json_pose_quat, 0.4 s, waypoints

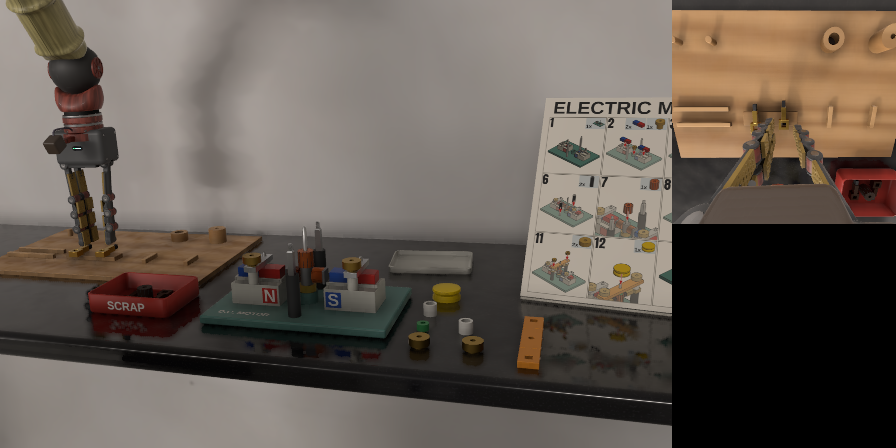R 690 -105 61, 0 0 -100, -22 -97 1, 30. Camera -516 -565 376, 97 4 -26, 3 -100 -5
{"arm": {"position": [0.690, -0.105, 0.061], "rotation": [0.003, 0.994, -0.113, -0.001], "gripper": 0.030}}

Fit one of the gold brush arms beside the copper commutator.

{"arm": {"position": [0.693, -0.107, 0.038], "rotation": [0.003, 0.991, -0.131, 0.001]}}
